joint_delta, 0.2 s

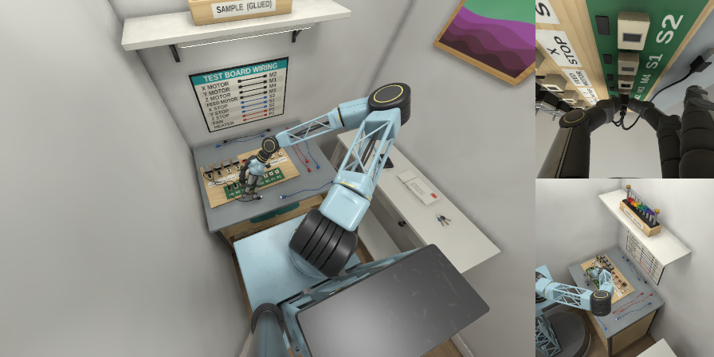R joints 59 74 62 127 -54 28 -148, 534 114 60, -4 64 -77, -100 -5 1, 7, tips 0 -16 174, 30 107 171, 0 14 177, -30 94 176. Torso joints 612. Base. Camera 5 177 899, 50 -20 -84, -37 -93 0

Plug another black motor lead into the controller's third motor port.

R500499501500500499501493t500516493i500501499m500475488r500500501 B500500500
